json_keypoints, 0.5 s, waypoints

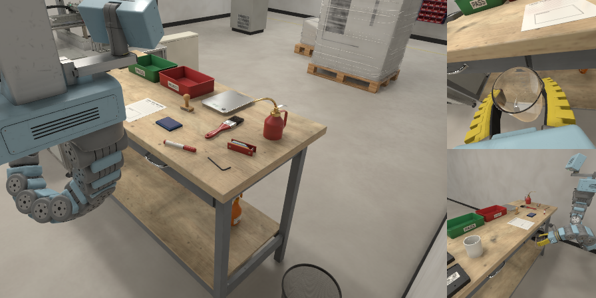R 293 495 842, 81 23 -55, 27 -96 0, 67. Base. Camera -184 -746 1555, 61 57 -55, 69 -72 3
{"arm": {"points": [196.2, 467.8, 907.9, 281.3, 537.2, 842.6, 304.8, 453.0, 842.3]}, "base": [0.0, 0.0, 0.000]}

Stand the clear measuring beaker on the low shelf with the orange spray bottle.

{"arm": {"points": [216.1, 403.1, 802.5, 304.2, 465.2, 737.2, 323.3, 390.0, 737.4]}, "base": [-0.1, 0.0, 0.000]}
